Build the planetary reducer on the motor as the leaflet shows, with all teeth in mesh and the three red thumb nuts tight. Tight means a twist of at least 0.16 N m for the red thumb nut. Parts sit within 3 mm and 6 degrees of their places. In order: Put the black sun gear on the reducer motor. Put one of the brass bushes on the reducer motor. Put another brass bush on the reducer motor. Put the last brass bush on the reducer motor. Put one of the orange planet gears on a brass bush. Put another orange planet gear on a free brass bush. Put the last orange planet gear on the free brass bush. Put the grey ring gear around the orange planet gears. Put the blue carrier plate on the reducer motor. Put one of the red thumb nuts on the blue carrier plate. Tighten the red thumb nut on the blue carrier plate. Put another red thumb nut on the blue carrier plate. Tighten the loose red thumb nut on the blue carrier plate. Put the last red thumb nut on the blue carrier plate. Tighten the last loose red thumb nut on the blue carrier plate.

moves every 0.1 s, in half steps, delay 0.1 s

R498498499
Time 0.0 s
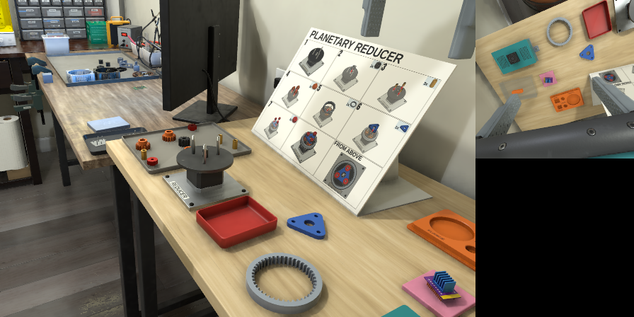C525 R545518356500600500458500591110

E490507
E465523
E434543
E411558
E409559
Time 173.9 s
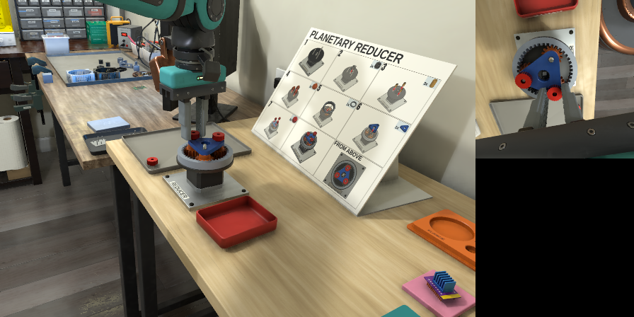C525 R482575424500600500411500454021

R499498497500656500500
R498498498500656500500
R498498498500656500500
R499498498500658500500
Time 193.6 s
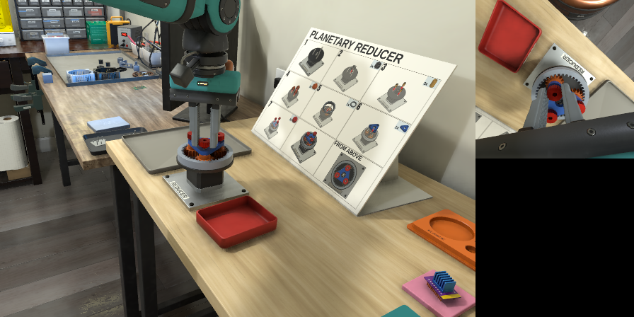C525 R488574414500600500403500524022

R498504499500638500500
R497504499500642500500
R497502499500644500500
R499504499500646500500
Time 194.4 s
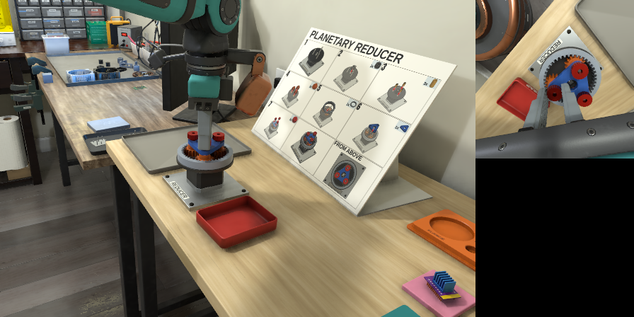C525 R488574414500600500518500598022

R498502498500644500500
R497502499500646500500
R497502499500646500500
R497502500500646500500
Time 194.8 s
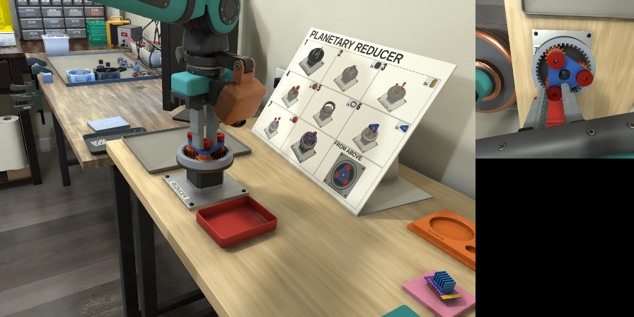C525 R488574414500600500581500558022

R498502499500646500500
R498502499500646500500
R498502500500638500500
R498502500500602500500
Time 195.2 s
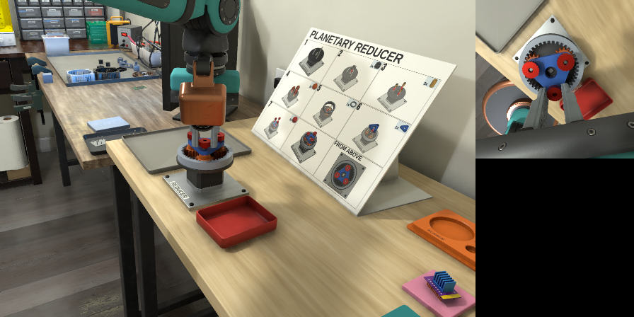C525 R488574414500600500599500485022

R498502498500560500500
hold
R497502499
hold
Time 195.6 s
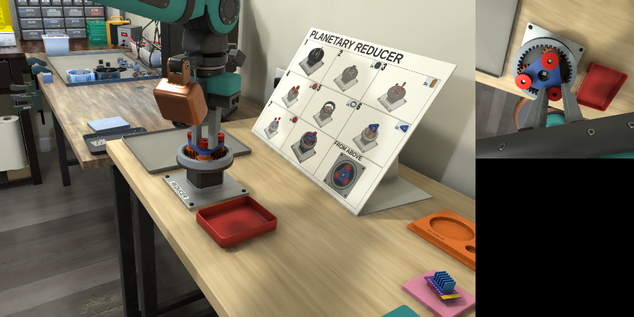C525 R488574414500600500592500460022

hold
R497502499500500500515
R497502499500500500508
R497500499500492500500
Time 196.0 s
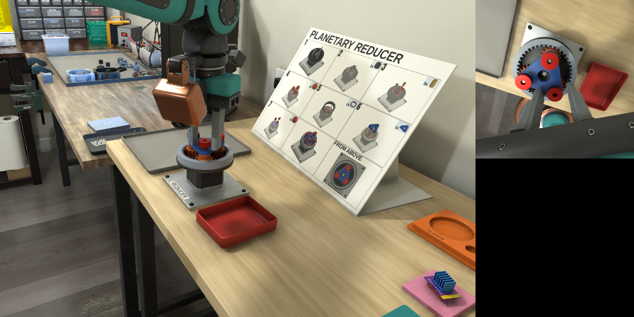C525 R488575414500600500592500460030

R499498498500454500500
R499496498500410500500
R499496498500372500500
R500496498500354500500
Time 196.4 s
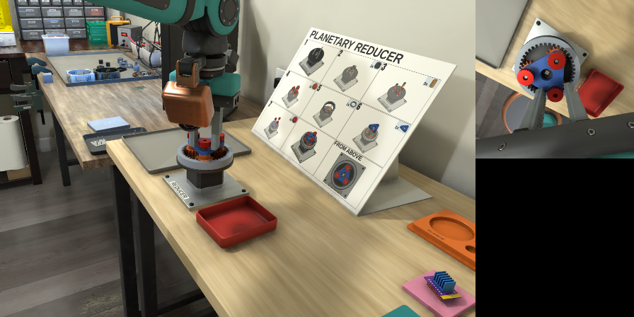C525 R488575414500600500600500495030

R500498498500346500500
R498498498500344500500
R499498497500344500500
R497496498500346500500
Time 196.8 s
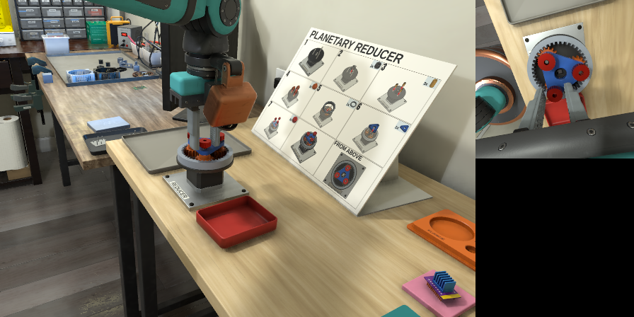C525 R488575414500600500572500570030

R499496499500346500500
R499498498502344499500
R499498498502344499500
R500498498502344500500
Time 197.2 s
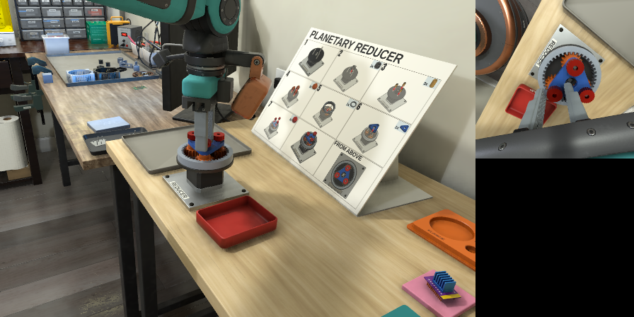C525 R488575414500600500497500600030

R498496498500344500500
R499496498500344500500
R498496499500344500500
R498496499500346500500
